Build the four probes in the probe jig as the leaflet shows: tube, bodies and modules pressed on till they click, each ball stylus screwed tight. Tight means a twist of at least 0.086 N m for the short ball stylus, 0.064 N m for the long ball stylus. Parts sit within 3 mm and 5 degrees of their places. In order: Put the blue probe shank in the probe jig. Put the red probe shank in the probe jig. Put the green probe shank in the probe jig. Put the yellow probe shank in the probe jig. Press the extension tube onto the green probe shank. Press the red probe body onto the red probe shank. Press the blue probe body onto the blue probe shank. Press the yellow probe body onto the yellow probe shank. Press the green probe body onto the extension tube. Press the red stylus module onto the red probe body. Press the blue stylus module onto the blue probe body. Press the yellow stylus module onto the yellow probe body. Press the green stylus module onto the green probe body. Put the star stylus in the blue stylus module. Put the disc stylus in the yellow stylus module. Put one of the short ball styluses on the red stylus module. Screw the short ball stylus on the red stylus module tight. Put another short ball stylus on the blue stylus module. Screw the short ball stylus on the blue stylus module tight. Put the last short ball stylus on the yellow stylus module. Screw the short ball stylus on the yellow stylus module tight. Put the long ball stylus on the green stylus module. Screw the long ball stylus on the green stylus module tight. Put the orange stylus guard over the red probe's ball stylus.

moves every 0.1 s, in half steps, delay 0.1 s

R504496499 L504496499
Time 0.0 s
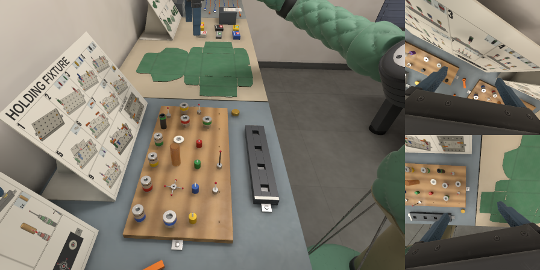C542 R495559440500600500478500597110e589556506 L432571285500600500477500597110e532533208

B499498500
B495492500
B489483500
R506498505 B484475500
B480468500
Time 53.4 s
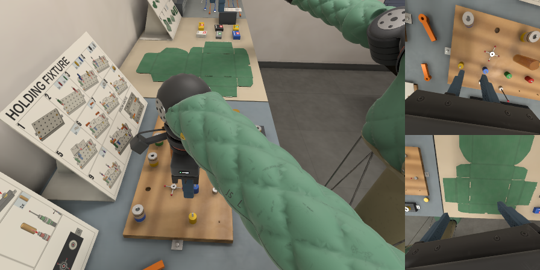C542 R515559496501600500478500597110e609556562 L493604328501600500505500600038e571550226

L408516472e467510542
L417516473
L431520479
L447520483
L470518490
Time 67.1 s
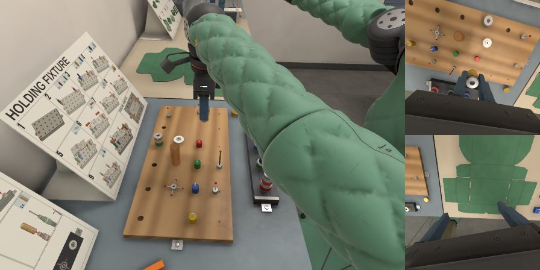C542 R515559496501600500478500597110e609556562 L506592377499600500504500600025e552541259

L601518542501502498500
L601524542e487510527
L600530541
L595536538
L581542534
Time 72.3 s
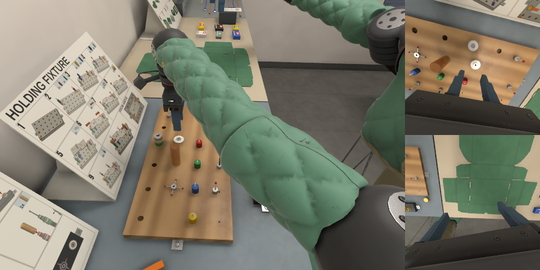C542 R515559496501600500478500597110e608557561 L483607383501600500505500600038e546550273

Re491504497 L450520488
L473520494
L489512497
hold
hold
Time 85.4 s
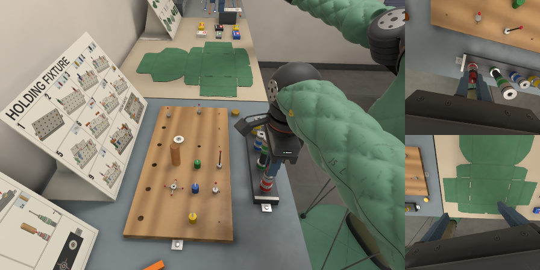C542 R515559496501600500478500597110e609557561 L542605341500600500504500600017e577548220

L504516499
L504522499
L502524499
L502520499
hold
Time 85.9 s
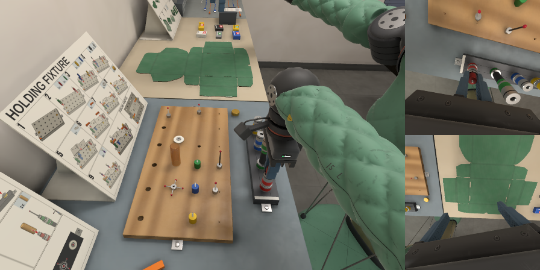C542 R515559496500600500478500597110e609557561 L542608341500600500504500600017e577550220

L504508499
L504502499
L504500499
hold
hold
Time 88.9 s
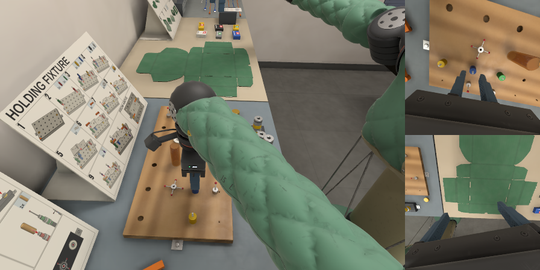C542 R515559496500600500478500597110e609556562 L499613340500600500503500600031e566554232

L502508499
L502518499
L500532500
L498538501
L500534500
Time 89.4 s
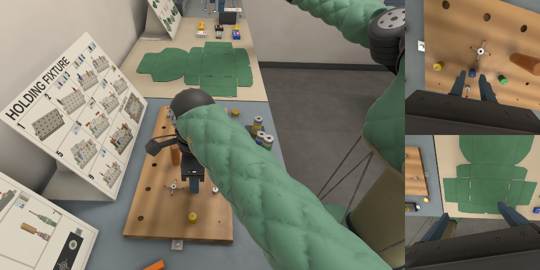C542 R515559496501600500478500597110e609556562 L498619340500600500503500600031e566556233

L502520499
L504506499
hold
hold
hold
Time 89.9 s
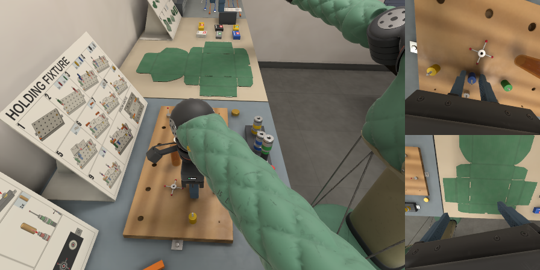C542 R515559496501600500478500597110e609556562 L498623340500600500503500600031e566559233

L502498499500500500469
hold
hold
hold
L502494499
L502486499e494494508
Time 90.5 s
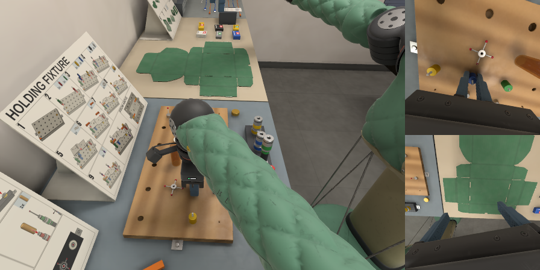C542 R515559496501600500478500597110e609556562 L498623340500600500503500600017e566559233

L504472501e494486508
Re484514495 L510450505e496478507
L521432513e496470507
L542428529
L560430546
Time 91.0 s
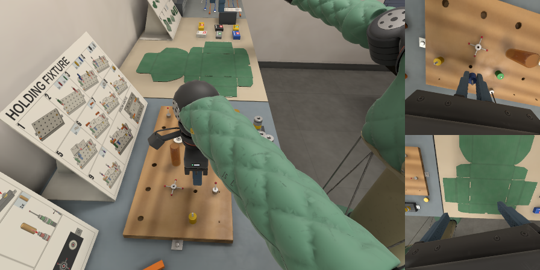C542 R515559496501600500478500597110e609557562 L501612342500600500503500600017e566554233

L574444557
L581458561
L584470562e480482531
L587478565
L585484566
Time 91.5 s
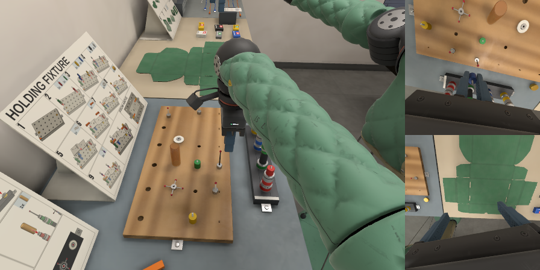C542 R515559496501600500478500597110e609557561 L521600358500600500503500600017e563546238

L585492566
L577500560
L568508550e475504541
L553514538e479502536
L537516526e484510524
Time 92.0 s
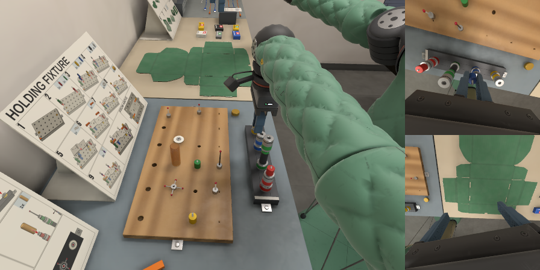C542 R515559496501600500478500597110e608557561 L540601374500600500503500600017e557544248

L520514511
L507508502
hold
L502498499
hold
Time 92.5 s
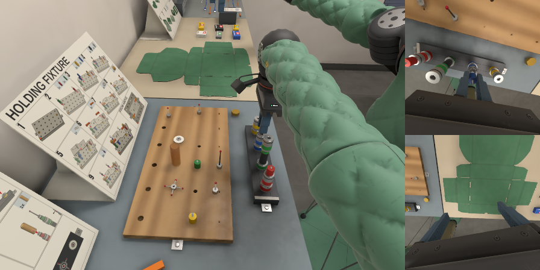C542 R515559496501600500478500597110e608556561 L544604376500600500503500600017e555545251

hold
L504502499
L504506499
L504510499
L502510499
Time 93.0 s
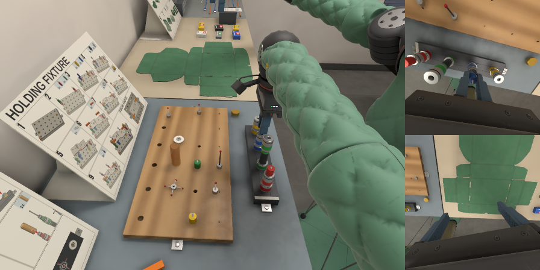C542 R515559496501600500478500597110e609556561 L544605376500600500503500600017e555546251

L502512499
L504516499
L503522497
L501524498
L502520499
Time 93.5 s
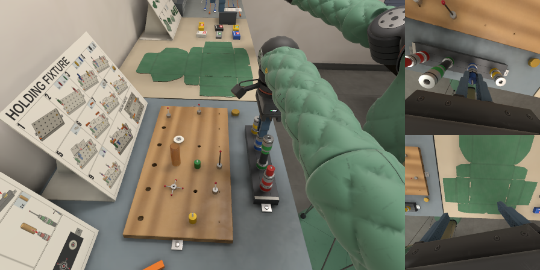C542 R515559496500600500478500597110e609556561 L544608376500600500503500600017e555548251

L504516499
L504508499
L504502499
hold
hold
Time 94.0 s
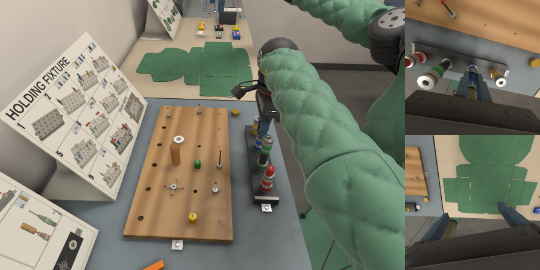C542 R515559496501600500478500597110e608557561 L544608376500600500503500600017e555548251

hold
L504502499500500500514
hold
hold
L501498498
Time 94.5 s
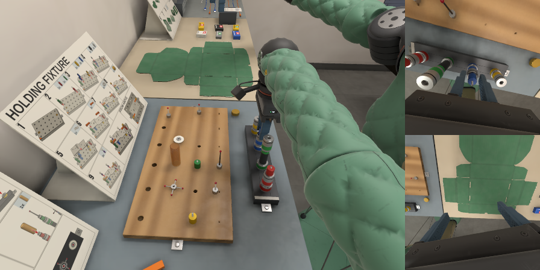C542 R515559496501600500478500597110e609556561 L544609376500600500503500600031e555548251

L501492498
L502484499
L504476499
L504468499
L504468499
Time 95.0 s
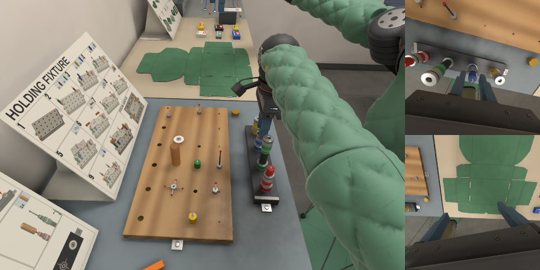C542 R515559496501600500478500597110e609556562 L544605376500600500503500600031e555547251

L502476499
L501484498
hold
hold
hold
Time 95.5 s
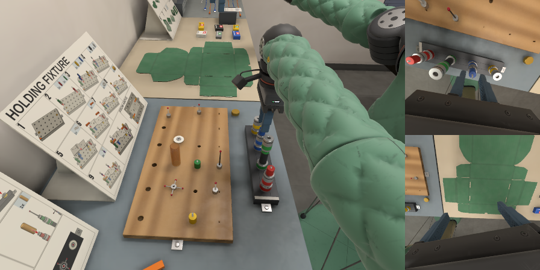C542 R515559496501600500478500597110e609556561 L544601376500600500503500600031e556545251

L504498499501500502478
hold
hold
hold
hold
hold
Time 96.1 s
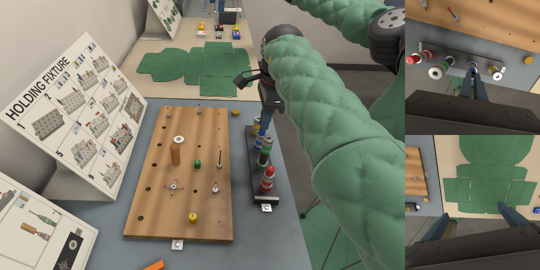C542 R515559496501600500478500597110e609556561 L544601376500600500503500600007e556545251

L502500499
L502504499
L502510499
L501514498
L503516497e497510503
L503520497e496510507
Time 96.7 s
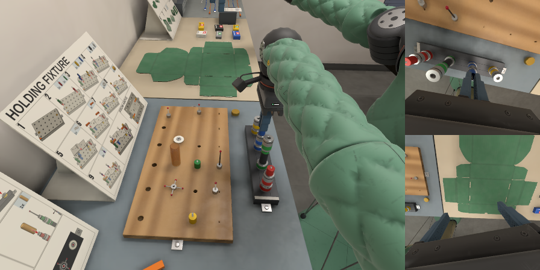C542 R515559496501600500478500597110e609556561 L544603376499600500503500600007e555546251

L502524499
hold
L501516498
L503504497
L503498497
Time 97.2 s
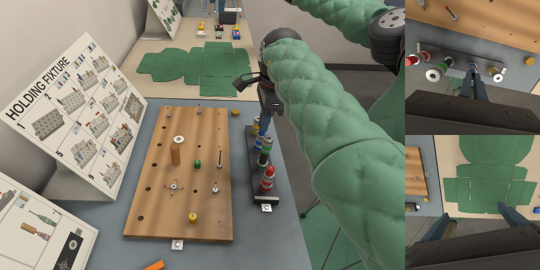C542 R515559496501600500478500597110e608557561 L544603376500600500503500600007e555545251

hold
hold
hold
L504498499
L502498499500500500523
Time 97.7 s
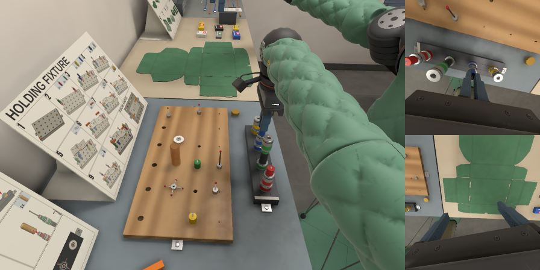C542 R515558496500600500478500597110e608557561 L544603376500600500503500600008e556545251

hold
hold
hold
L504496499
L504488499
L501476498
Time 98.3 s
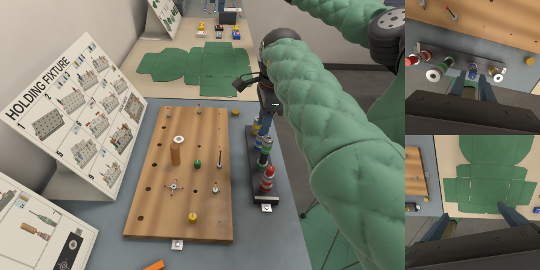C542 R515559496501600500478500597110e609557561 L544603376500600500503500600031e556545251

L495458489
L487444479
L470452455
L450468434
L440488420e530506449
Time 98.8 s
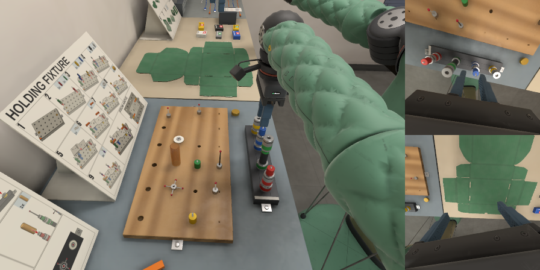C542 R515559496501600500478500597110e608557561 L540593372500600500503500600031e559541247

L434502415e530512449
L434512415e528522454
L437518417e527524458
L437526417
L438528419
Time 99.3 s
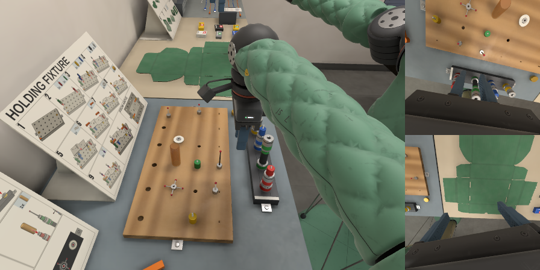C542 R515559496501600500478500597110e609556562 L523594350500600500503500600031e568544232

L438532419
L440536420
L444538425e513528481
L447540430e512522484
L457538442
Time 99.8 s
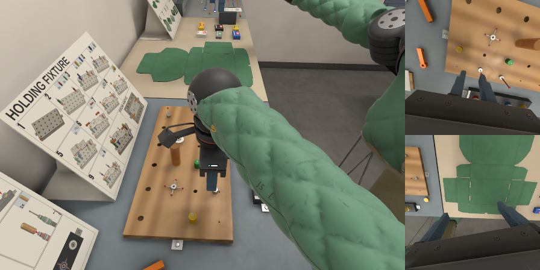C542 R515559496501600500478500597110e609556562 L506604330500600500503500600031e575551223

L468538456
L481528472
L492518486
L498508494
hold
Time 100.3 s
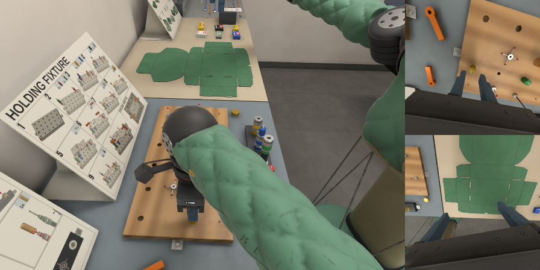C542 R515559496501600500478500597110e609556562 L498613319500600500503500600031e577555220

hold
L502508499
L502520499
L500534500
L500538500
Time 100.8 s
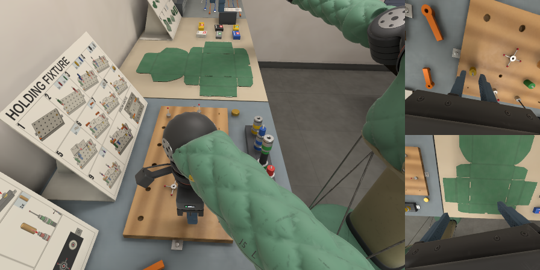C542 R515559496501600500478500597110e609556562 L498616319500600500503500600031e577557220

L500532500
L502518499
L502508499
hold
hold
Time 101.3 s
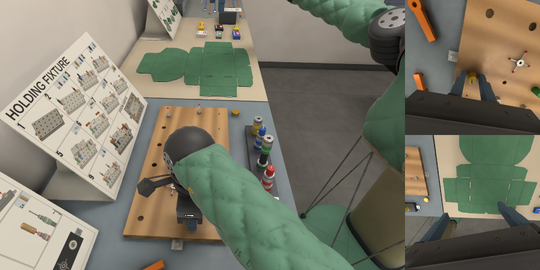C542 R515559496501600500478500597110e609556562 L497623320500600500503500600031e576561220

hold
L501496498500500500470
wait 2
L504498499
Le492498507
hold
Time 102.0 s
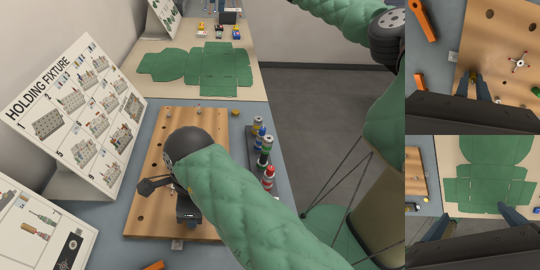C542 R515559496501600500478500597110e609556562 L497623320500600500503500600017e576561220

L502490499
L502480499
L509464508
L520450523
L533444546
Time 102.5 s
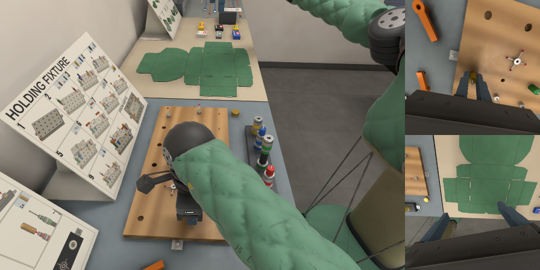C542 R515559496501600500478500597110e609556562 L498620320500600500503500600017e576558221

L546448568e471476534
L554456582e466480540
L561460590e463480545
L560468588e462488547
Re482516495 L560470588e459488552
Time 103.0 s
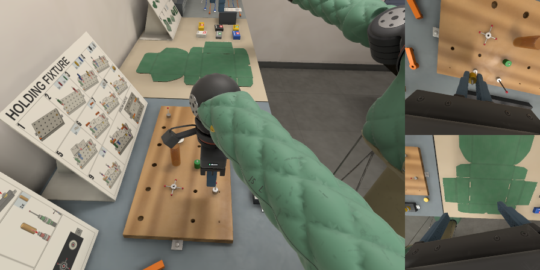C542 R515559496501600500478500597110e609555562 L510607338499600499503501600017e570551227

L562472592e459486557
L563478591e458490561
L562476594e456488568
L564482593e456490574
L562486592e458494574
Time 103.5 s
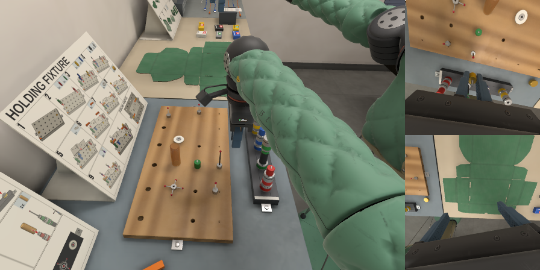C542 R515559496501600500478500597110e609556562 L525601363500600499503501600017e561547242

L562490592e459494577
L560494588
L554500580
L545510566
L535518546
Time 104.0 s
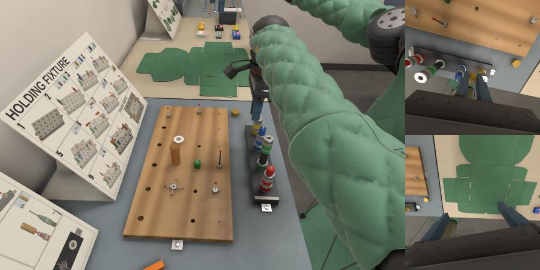C542 R515559496501600500478500597110e609556561 L540600387500600499503501600017e551544261

L520518525
L509510510
L504504501
hold
L504498499
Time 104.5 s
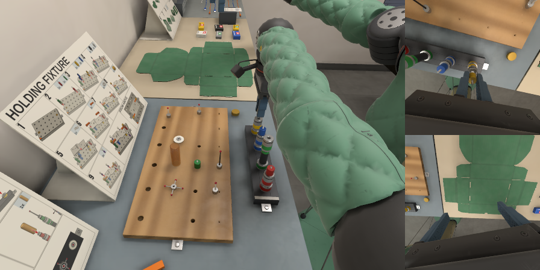C542 R515559496501600500478500597110e608556561 L545604394500600500503500600017e548546268

hold
hold
L502500499
L502506499
L502508499
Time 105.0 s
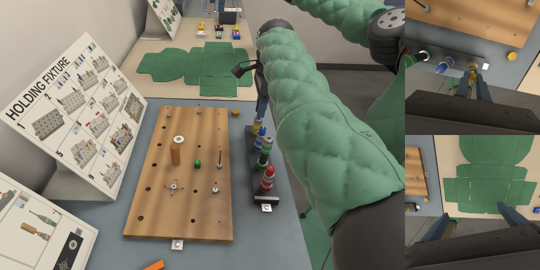C542 R515559496501600500478500597110e609556561 L545604394500600500503500600017e548546268

L501510498
L501512498
L504516499
L504522499
L502526499
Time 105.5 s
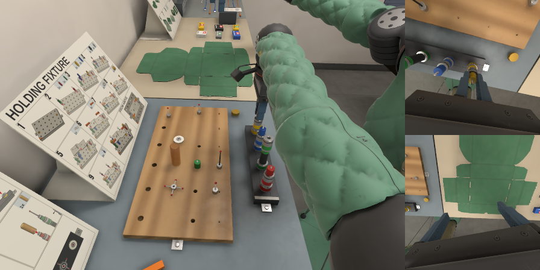C542 R515559496500600500478500597110e609556561 L545607394499600500503500600017e548548268

L501520498
hold
L504508499
L504502499
hold
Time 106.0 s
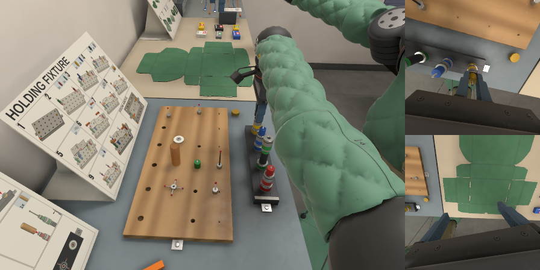C542 R515559496501600500478500597110e608556561 L545608394500600500503500600017e548549268

hold
hold
L503500497500502500514
hold
hold
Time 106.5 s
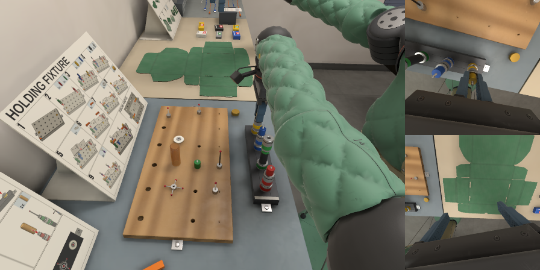C542 R515559496500600500478500597110e608556561 L545608394500600500504500600021e548549268

hold
L502494499
L502482499
L504464499
L503446497e501474504
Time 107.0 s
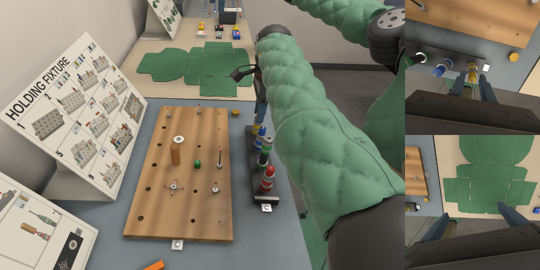C542 R515559496501600500478500597110e608556561 L545606394500600500504500600031e548548268

L491446490e504472499
L471456473e509484481
L449476455e513500467
L425490439e516512455
L414502432e516514457
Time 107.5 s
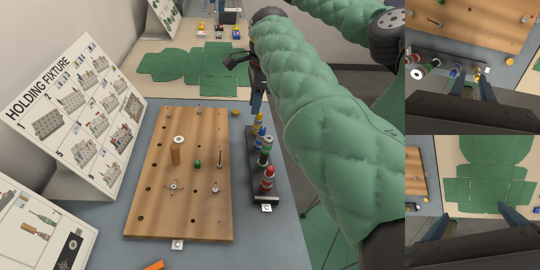C542 R515559496500600500478500597110e608557561 L537596387500600500504500600031e550542263

L414512430
L414520432500502500500
L417526433
L419534435
L425542439e508528479
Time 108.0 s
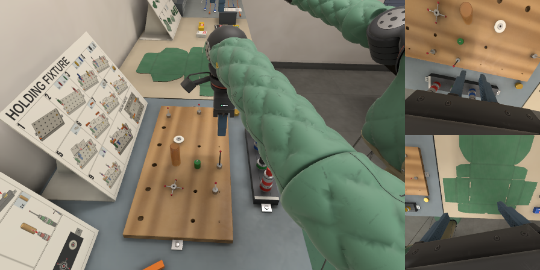C542 R515559496500600500478500597110e609556562 L513601370501600500505500600031e555547251

L439546450
L458548465
L475544478
L488530489
L498516494
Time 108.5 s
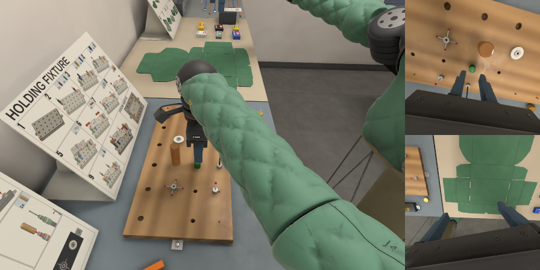C542 R515559496501600500478500597110e609555562 L500614360501600500505500600031e557554247

hold
L502498499
hold
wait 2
L502504499
L502514499
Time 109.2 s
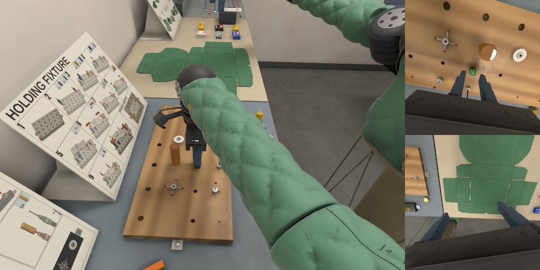C542 R515559496501600500478500597110e609556562 L500616360500600500505500600031e557556246

L499526498
L499530498
L499524498
L502514499
hold
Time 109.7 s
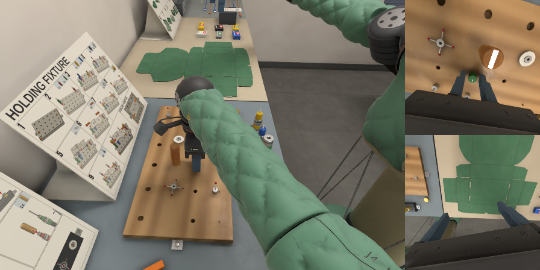C542 R515559496501600500478500597110e609556562 L499622359500600500505500600031e557560247

hold
hold
hold
L502498499501502502469
Le494500508
L503498497500500500500
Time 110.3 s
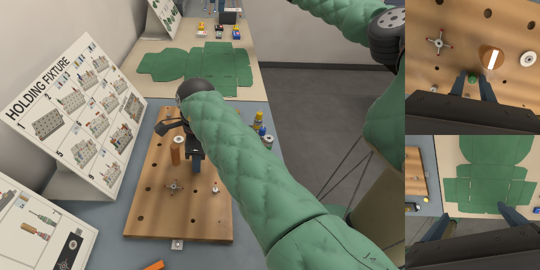C542 R515559496501600500478500597110e609556562 L499623360500600500506500600023e557560247

hold
L502496499
L502486499
L504470499
L512446498
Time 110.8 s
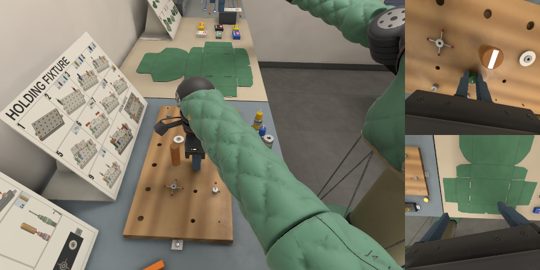C542 R515559496501600500478500597110e609556562 L499621360500600500505500600017e557559247

L522424497
L543412497e506454494
L564414497
L581420498500498500500
L591430497
